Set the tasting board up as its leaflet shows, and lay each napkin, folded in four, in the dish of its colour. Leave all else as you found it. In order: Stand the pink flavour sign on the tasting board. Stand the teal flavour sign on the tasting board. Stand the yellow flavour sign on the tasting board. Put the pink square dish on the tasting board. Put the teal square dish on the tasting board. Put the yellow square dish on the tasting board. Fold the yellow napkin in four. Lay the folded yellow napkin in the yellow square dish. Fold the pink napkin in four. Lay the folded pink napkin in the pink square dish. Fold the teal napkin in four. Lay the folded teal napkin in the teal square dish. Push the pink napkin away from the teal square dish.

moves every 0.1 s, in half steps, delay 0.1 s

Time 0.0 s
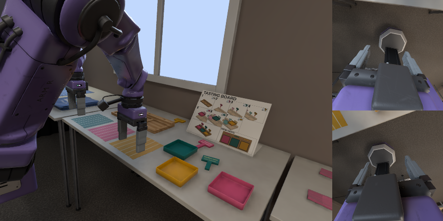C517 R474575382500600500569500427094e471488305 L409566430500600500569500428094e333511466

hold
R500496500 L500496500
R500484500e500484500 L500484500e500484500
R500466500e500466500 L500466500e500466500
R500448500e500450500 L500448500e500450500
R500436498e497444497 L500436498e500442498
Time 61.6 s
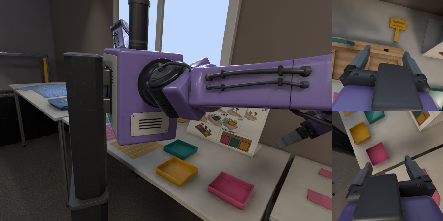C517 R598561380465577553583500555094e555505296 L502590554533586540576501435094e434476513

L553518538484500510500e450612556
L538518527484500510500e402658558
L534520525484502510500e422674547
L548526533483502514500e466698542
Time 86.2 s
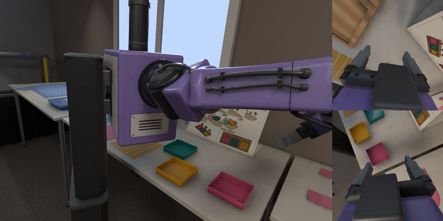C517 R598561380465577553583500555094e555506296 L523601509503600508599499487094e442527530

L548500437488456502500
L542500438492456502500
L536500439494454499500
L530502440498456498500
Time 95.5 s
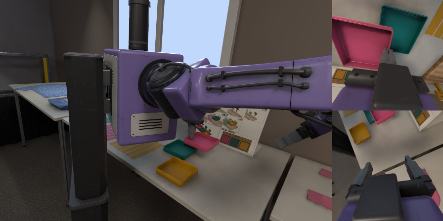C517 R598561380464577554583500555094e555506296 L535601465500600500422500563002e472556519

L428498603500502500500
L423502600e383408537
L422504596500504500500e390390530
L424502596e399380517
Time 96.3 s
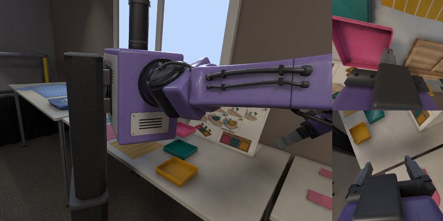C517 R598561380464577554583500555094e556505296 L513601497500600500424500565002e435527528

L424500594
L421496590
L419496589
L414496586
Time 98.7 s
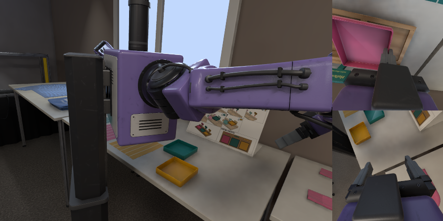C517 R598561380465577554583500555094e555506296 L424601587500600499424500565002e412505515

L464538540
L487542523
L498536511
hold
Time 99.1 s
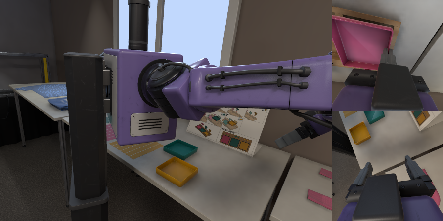C517 R598561380465577554583500555094e555506296 L416607595500600500424500565002e417514520

L502508500
hold
hold
hold
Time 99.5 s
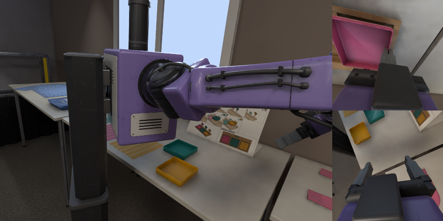C517 R598561380465577554583500555094e555506296 L416609596500600500424500565002e418516521

L500502498
L500504498
L499506496
L500508498
L499510496
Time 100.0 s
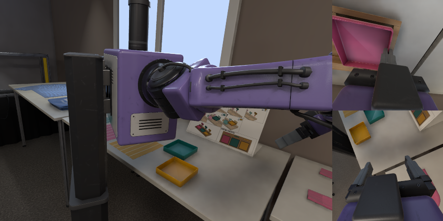C517 R598561380465577554583500555094e555506296 L416610596499600500424499565002e418516521

L499512496
L498510498
hold
L498502500
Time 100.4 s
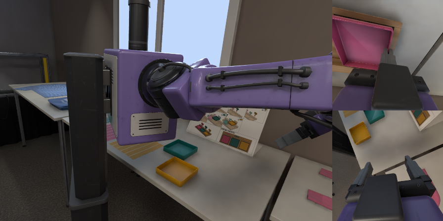C517 R598561380465577553583500555094e555506296 L416612595500600500424500565002e419517522

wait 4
L500500500
L500502500
L500504500
L500504500
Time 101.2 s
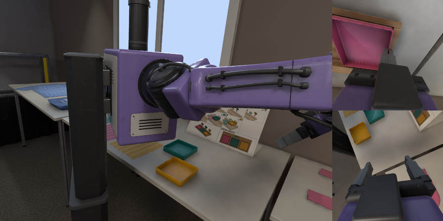C517 R598561380465577554583500555094e555506296 L415613595500600500424500565002e419517522

L502506500
L502506500
L502506500
L500506500
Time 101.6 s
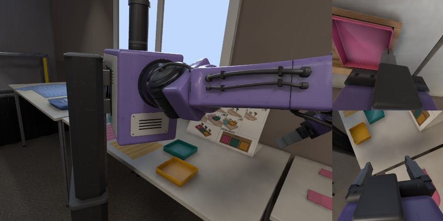C517 R598561380465577554583500555094e555506296 L415614595500600500424500565002e420518522

L500506498
L500508498
hold
L500510498
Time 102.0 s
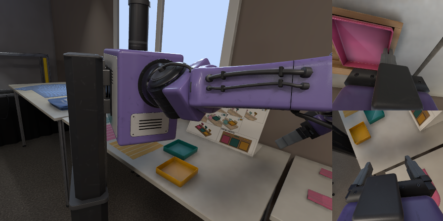C517 R598561380465577554583500555094e555506296 L416615595500600501424500565002e420518522

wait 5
L500512498
hold
hold
L498514498
L497516497
hold
L497518497
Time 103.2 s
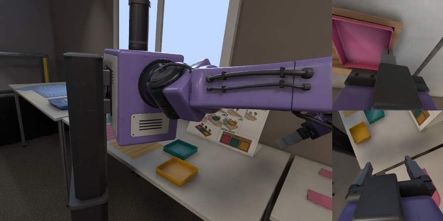C517 R598561380464577554583500555094e555506296 L416615595500600501424500565002e420519523

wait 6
L497516497
L498514498
L498512498
L498508498
L498504498
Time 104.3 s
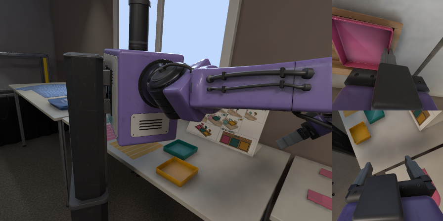C517 R598561380464577554583500555094e555506296 L415615595500600501424500565002e420519522

L498502498
L498500498
hold
L500498498
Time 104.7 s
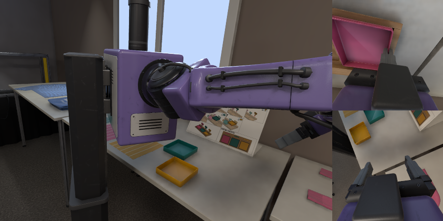C517 R598561380464577553583500555094e555506296 L415615595500600501424500565002e419518522

hold
hold
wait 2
L500500500500500500520
hold
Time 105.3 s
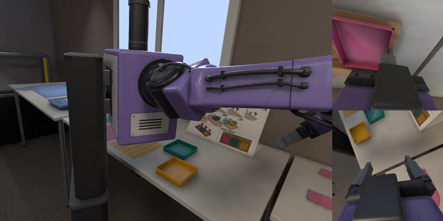C517 R598561380465577553583500555094e555506296 L415614595500600500424500565002e419518522

L500500500
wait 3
L500490498
L500478498
L500460498
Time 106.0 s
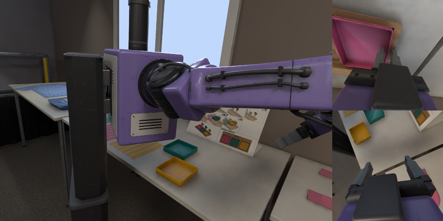C517 R598561380465577553583500555094e555506296 L415614595500600500424500565022e419518522

L503446493
L520442479e473450477
L543446462
L568466443
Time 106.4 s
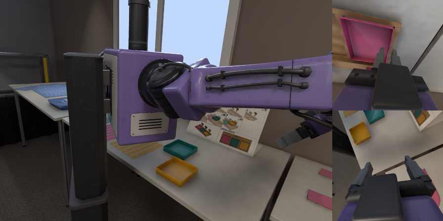C517 R598561380465577553583500555094e555506296 L417605593500600500424500565022e415512519

L583484427
L590494422
L591496419e486458474
L590496422e494462481
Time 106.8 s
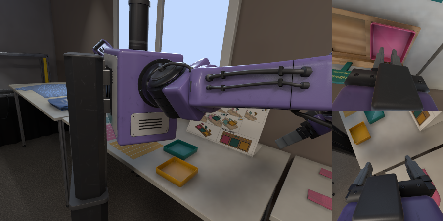C517 R598561380464577553583500555094e555505296 L430602581499600501424499565022e410503513

L589498420e499468486
L587500420e499476488
L587504420e501482494
L588504422e503488497
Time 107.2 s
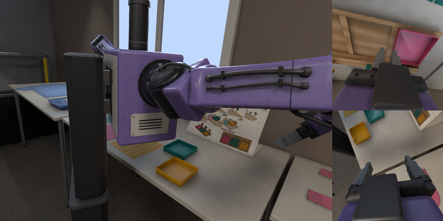C517 R598561380465577553583500555094e555506296 L443601569499600501424499565022e409497510

L588504422e507492503
L588502422e509496506
L588500424e512500510
L588500422e514504516
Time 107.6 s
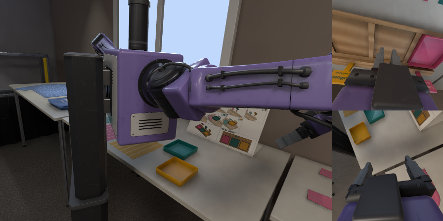C517 R598561380465577553583500555094e555506296 L458602556500600501424499565022e410495510

L588500422e516510517
L589498418e519514523
L591498417e522524526
L589500418500498500500e525530531
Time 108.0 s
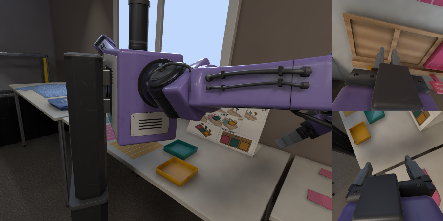C517 R598561380465577553583500555094e555506296 L475602540500600501424499565022e413496513

L587504420e530540535
L585506421e535548538
L585508421e539558541
L585504419
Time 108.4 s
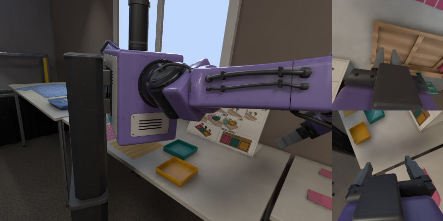C517 R598561380465577553583500555094e555506296 L490602526499600501424499565022e418502518

L584500417
L584498415500498500500
L583500409500498500505
L574504405
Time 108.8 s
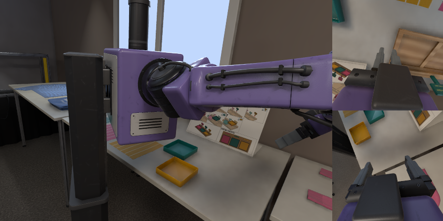C517 R598561380465577554583500555094e555505296 L504602511499600501423499564023e426515525

L565504400
L554504399e570590510
L550502397e574588503
L549500395e581586495
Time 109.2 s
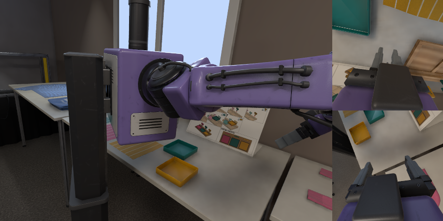C517 R598561380465577553583500555094e555505296 L514603496499600501423499564027e439530529

L552498397500500498504e592580489
L554498397
L554500399
L552498397
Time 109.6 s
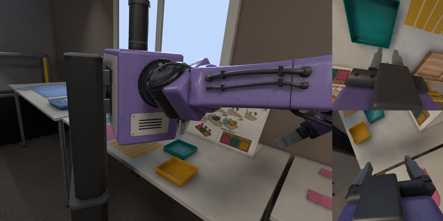C517 R598561380465577553583500555094e555506296 L522603479500600501423499564031e454545527

L549500395500500500504
L550504397
L547510406e594542449
L540524426
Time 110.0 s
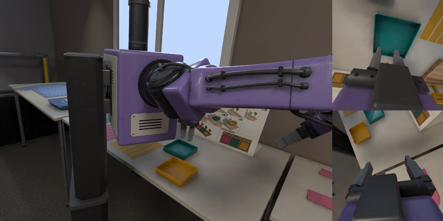C517 R598561380465577553583500555094e555506296 L531603461500600501423499564035e473553521

L526534449
L515538472
L506532489
L502520498
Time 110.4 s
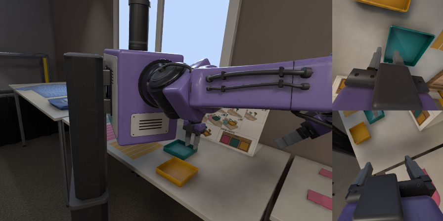C517 R598561380465577554583500555094e555506296 L536608450499600501423499564035e482559513

L502510500
hold
hold
hold
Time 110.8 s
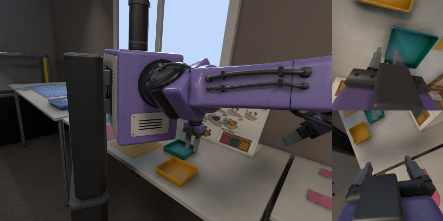C517 R598561380465577554583500555094e555506296 L537611450500600501423499564035e482560513

hold
L498502500
L500504500500500500496
L502510500
L502514500500502500497
L502520500
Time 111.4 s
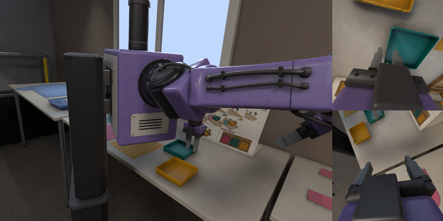C517 R598561380465577554583500555094e555506296 L537611450500600501423499564031e482561513

L502522500500502500497
L502524500
L502522500
L500516498
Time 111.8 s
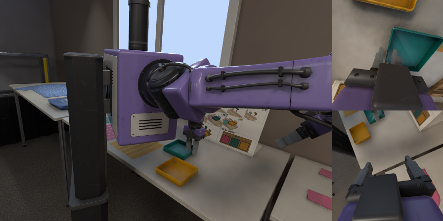C517 R598561380465577554583500555094e555506296 L537615449500600501424499564025e481562512

L500512498
hold
L500504500500500500503
hold
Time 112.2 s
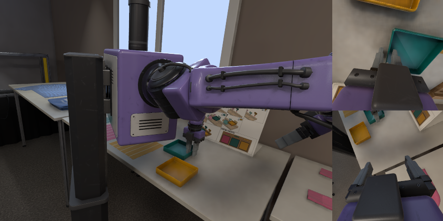C517 R598561380465577554583500555094e555506296 L537617449500600501424499564025e481563511

L500500500500500500496
hold
hold
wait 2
L500500500500500500476
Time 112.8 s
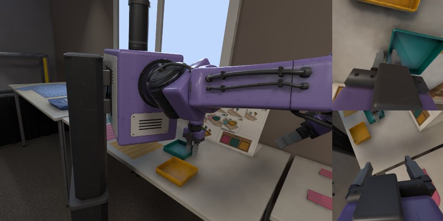C517 R598561380465577554583500555094e555506296 L537618449500600501424499564024e481563511

hold
hold
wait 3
L498490500
L498480500
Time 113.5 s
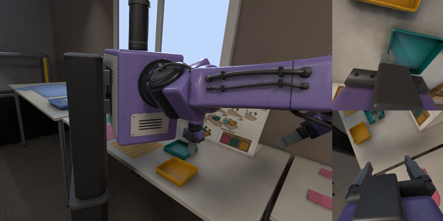C517 R598561380465577554583500555094e555506296 L537618449500600501424499564002e481563511

L498458500
L495444503
L488432519
L478434541
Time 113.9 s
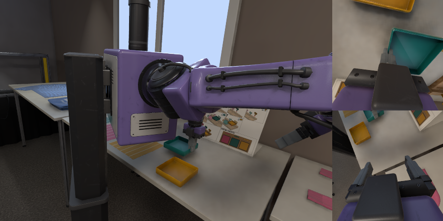C517 R598561380464577554583500555094e555506296 L537611449500600501423500564002e482561513

L466450573e440464545
L457470595
L450486611
L446494614500502502500
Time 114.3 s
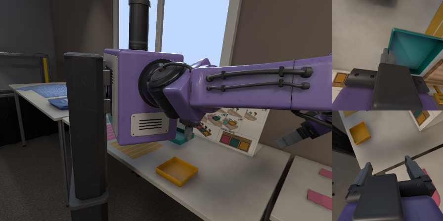C517 R598561380464577554583500555094e555506296 L531603462500600500424500565002e474555520

L444498610
L443500608
L445500608
L445500608
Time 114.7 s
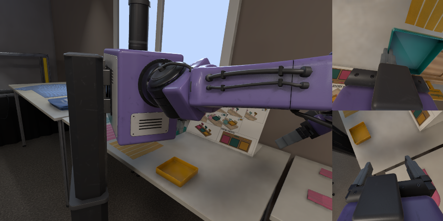C517 R598561380464577554583500555094e555505296 L522602481500600500424500565002e455545527

L440500605
L434500602
L427498597
L422494594
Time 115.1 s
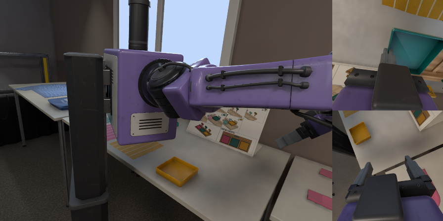C517 R598561380464577554583500555094e555505296 L512603499500600500424500565002e438530529

L419494589e428396470
L418496587e440402466
L418498587
L419496591
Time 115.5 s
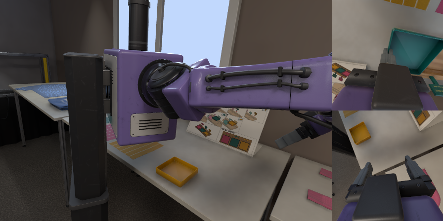C517 R598561380464577554583500555094e555506296 L499602515500600500424500565002e425512524

L420498593
L421502590e471452467
L421502592e475460470
L420500593e480466474
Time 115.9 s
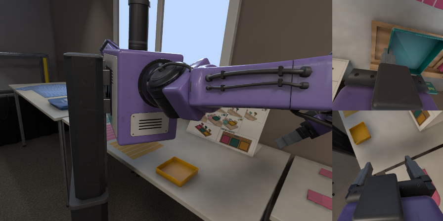C517 R598561380464577554583500555094e555506296 L485602530500600500424500565002e417501518

L419498591e481474477
L421504582e486484483
L438520562e495498495
L456536544
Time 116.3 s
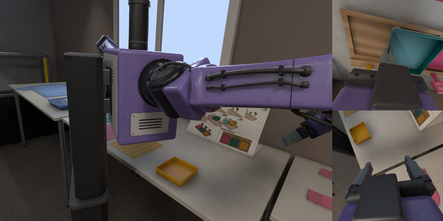C517 R598561380465577554583500555094e555505296 L474602544500600500424500565002e414496514

L478540523502502502500
L492536510
L498522500
hold
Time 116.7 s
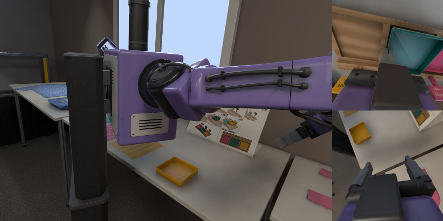C517 R598561380465577553583500555094e555506296 L468609550499600501425499566002e415499515

hold
hold
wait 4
L502500498498500500500
L502504498
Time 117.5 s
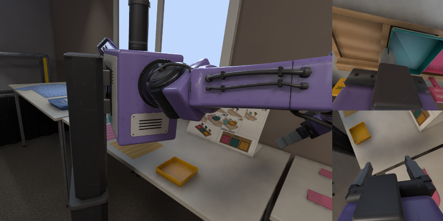C517 R598561380465577553583500555094e555506296 L468610550499600501425499566002e415499516

L502506498
L502508498
L500510498
L500510498500498500500
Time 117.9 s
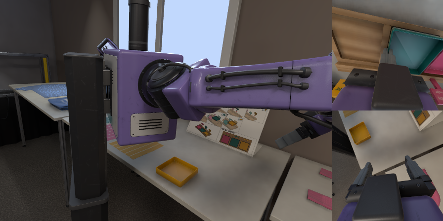C517 R598561380465577553583500555094e555506296 L468611550499600500425500566002e415500516

L500510498
L502510500
L502510500
L502510500
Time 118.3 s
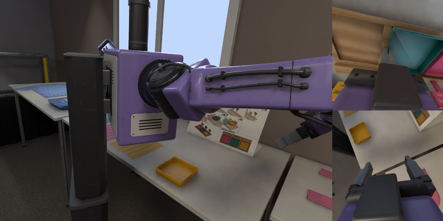C517 R598561380465577554583500555094e555506296 L468613549499600500424500565002e416501517

L500510500
L500510500
hold
hold
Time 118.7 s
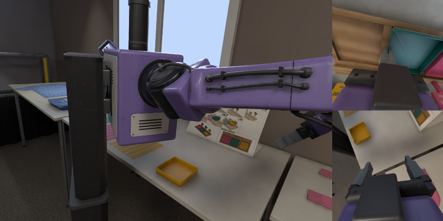C517 R598561380465577554583500555094e555506296 L468614549499600499424500565002e416502517

hold
L500506498502500498500
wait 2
L500504498
hold
L500502500
L500500500
hold
L498498502
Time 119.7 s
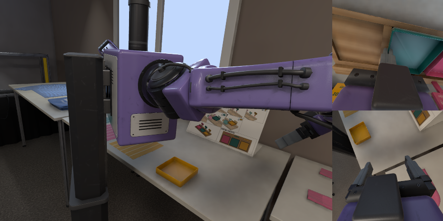C517 R598561380464577554583500555094e555506296 L468614549499600499424500565002e416502517

L498500502
L498502502
hold
L500504500
L498506500
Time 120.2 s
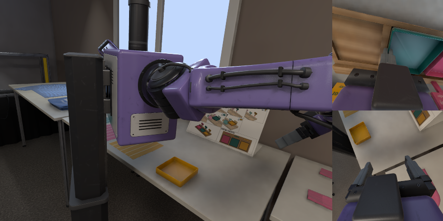C517 R598561380465577554583500555094e555506296 L468614550499600499424500565002e416502517

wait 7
L500504502
hold
L500500502
hold
L501498504
